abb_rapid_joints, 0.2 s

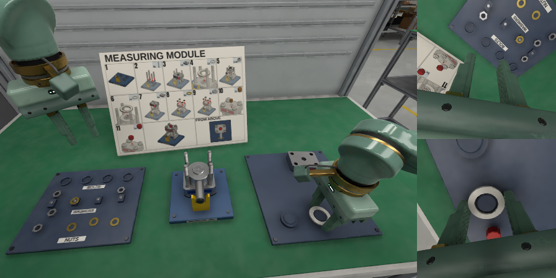R joints 107 63 -106 130 -124 96 -57, 392 -256 19, 0 0 -100, 100 9 0, 45. L joints 129 51 -105 106 -108 113 -129, 480 255 183, 1 0 -100, -57 82 -1, 30. Torso joints 260. Base. Camera 183 0 434, 75 0 -67, 0 -100 0
T_ROB_R: MoveAbsJ [106.8,62.8,-106.1,130.0,-123.9,95.8,-56.7], vmax, fine, tool0;
T_ROB_R: g_MoveTo 45.2;
T_ROB_L: MoveAbsJ [129.4,51.3,-104.7,105.9,-108.4,113.1,-129.2], vmax, fine, tool0;
T_ROB_L: g_MoveTo 29.9;
Set_torso [260.4];
Set_base [0.0,0.0,0.0];

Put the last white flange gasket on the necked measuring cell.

T_ROB_R: MoveAbsJ [108.1,63.0,-105.5,130.4,-123.0,97.1,-57.3], vmax, fine, tool0;
T_ROB_R: g_MoveTo 40.0;
Set_base [-0.1,0.0,0.0];
